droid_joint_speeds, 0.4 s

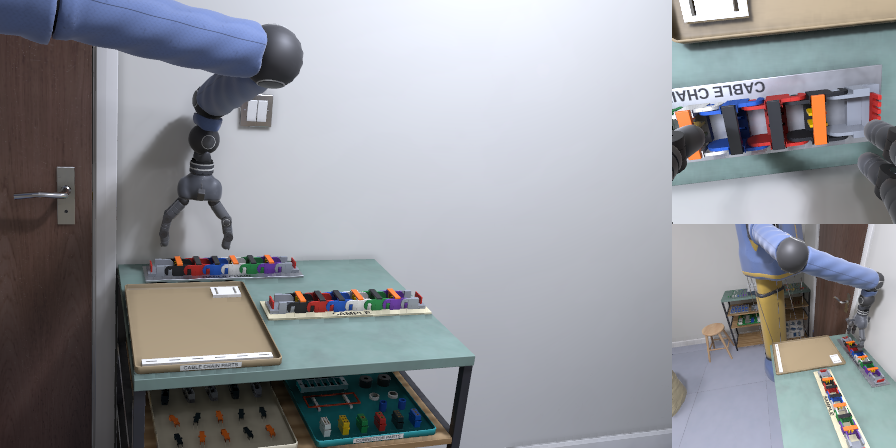R joints 81 33 -106 92 -69 -6 19, 763 -163 97, -2 3 -100, -65 76 4, 132, tips 0 -78 177, 15 76 178, -15 76 178. Torso joints 908. Base. Camera -618 -1372 717, 83 48 -29, 52 -85 10

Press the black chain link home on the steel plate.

[-0.11, 0.03, 0.15, 0.12, -0.09, -0.18, 1.46, 0.32, 0.000, 0.022, 0.000, 0.000, -0.040, 0.000, 0.000, -0.040, 0.000, 0.002, 0.000, 0.000, 0.000]
